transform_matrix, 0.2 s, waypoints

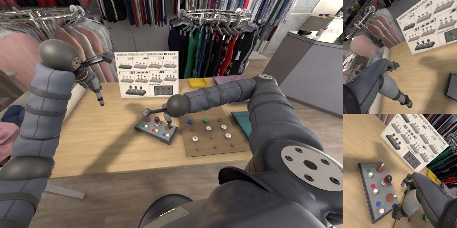R 446 -190 101, 0 0 -100, 97 -25 0, 37, tips 15 11 117, 15 82 116, 6 43 75, -10 41 66, -21 38 60. L 609 47 238, 0 0 -100, -100 0 0, 96, tips 15 12 123, 21 -106 124, 4 -106 125, -13 -107 122, -28 -104 102. Base. Camera 120 -37 545, 59 -32 -74, -47 -88 0
right matrix: 0.245 0.969 -0.001 0.446 0.969 -0.245 0.001 -0.190 0.000 -0.001 -1.000 0.101; gripper: 0.037; thumb: 0.015 0.011 0.117; index: 0.015 0.082 0.116; middle: 0.006 0.043 0.075; ring: -0.010 0.041 0.066; little: -0.021 0.038 0.060
left matrix: 0.001 -1.000 -0.001 0.609 -1.000 -0.001 0.000 0.047 0.000 0.001 -1.000 0.238; gripper: 0.096; thumb: 0.015 0.012 0.123; index: 0.021 -0.106 0.124; middle: 0.004 -0.106 0.125; ring: -0.013 -0.107 0.122; little: -0.028 -0.104 0.102
base: 0.000 0.000 0.000

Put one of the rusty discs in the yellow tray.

right matrix: 0.246 0.969 -0.001 0.446 0.969 -0.246 0.001 -0.190 0.001 -0.001 -1.000 0.092; gripper: 0.027; thumb: 0.016 0.017 0.109; index: 0.016 0.077 0.110; middle: 0.006 0.044 0.075; little: -0.021 0.039 0.060
